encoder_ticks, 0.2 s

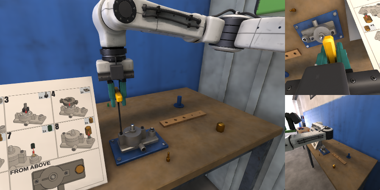R joints 9 92 -82 109 95 -97 -79, 745 315 192, -1 0 -100, 2 100 0, 20. Torso joints 395. Base. Camera 356 364 364, 88 -29 -37, -31 -95 -2
2153,3096,1114,3285,3129,945,1153,20,395,0,0,2048

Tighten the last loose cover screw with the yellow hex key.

2155,3069,1116,3292,3103,936,838,0,407,0,0,2048
